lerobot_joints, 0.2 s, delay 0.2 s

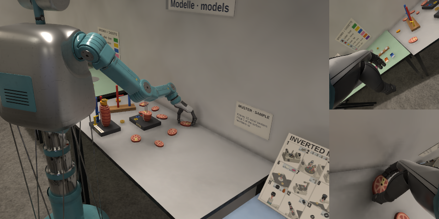R joints 31 28 -13 52 -7 -74 89, 475 -531 17, 1 -1 -100, 5 -100 1, 62, tips 15 6 124, 21 83 126, 4 83 126. L joints -34 57 41 115 82 -67 -27, 330 462 227, 1 0 -100, -90 44 0, 66, tips 15 -6 124, 21 -87 126, 4 -87 125. Torso joints 434. Base. Camera -943 -901 750, 86 31 -41, 34 -94 0
{"right_j1.pos": 31.1, "right_j2.pos": 27.8, "right_j3.pos": -13.3, "right_j4.pos": 51.6, "right_j5.pos": -7.0, "right_j6.pos": -74.5, "right_j7.pos": 89.1, "right_grip.pos": 65, "right_thumb_x.pos": 15.1, "right_thumb_y.pos": 5.9, "right_thumb_z.pos": 124.4, "right_index_x.pos": 21.5, "right_index_y.pos": 82.6, "right_index_z.pos": 125.7, "right_middle_x.pos": 4.1, "right_middle_y.pos": 83.3, "right_middle_z.pos": 125.6, "left_j1.pos": -33.8, "left_j2.pos": 56.8, "left_j3.pos": 41.3, "left_j4.pos": 115.2, "left_j5.pos": 81.7, "left_j6.pos": -66.7, "left_j7.pos": -26.6, "left_grip.pos": 69, "left_thumb_x.pos": 15.0, "left_thumb_y.pos": -6.3, "left_thumb_z.pos": 124.3, "left_index_x.pos": 20.8, "left_index_y.pos": -87.1, "left_index_z.pos": 125.6, "left_middle_x.pos": 4.3, "left_middle_y.pos": -87.3, "left_middle_z.pos": 125.3, "t1.pos": 434.1, "forward.pos": 0.0, "left.pos": 0.0, "turn_left.pos": 0.0}

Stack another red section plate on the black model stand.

{"right_j1.pos": 30.3, "right_j2.pos": 28.5, "right_j3.pos": -12.8, "right_j4.pos": 54.8, "right_j5.pos": -6.5, "right_j6.pos": -76.9, "right_j7.pos": 88.4, "right_grip.pos": 50, "right_thumb_x.pos": 15.9, "right_thumb_y.pos": 17.4, "right_thumb_z.pos": 124.4, "right_index_x.pos": 21.3, "right_index_y.pos": 75.0, "right_index_z.pos": 125.4, "right_middle_x.pos": 4.1, "right_middle_y.pos": 79.5, "right_middle_z.pos": 125.2, "left_j1.pos": -33.8, "left_j2.pos": 56.8, "left_j3.pos": 41.3, "left_j4.pos": 115.2, "left_j5.pos": 81.7, "left_j6.pos": -66.7, "left_j7.pos": -26.6, "left_grip.pos": 69, "left_thumb_x.pos": 15.2, "left_thumb_y.pos": -6.1, "left_thumb_z.pos": 124.3, "left_index_x.pos": 20.8, "left_index_y.pos": -87.4, "left_index_z.pos": 125.6, "left_middle_x.pos": 4.3, "left_middle_y.pos": -87.2, "left_middle_z.pos": 125.3, "t1.pos": 434.1, "forward.pos": 0.0, "left.pos": 0.0, "turn_left.pos": 0.0}
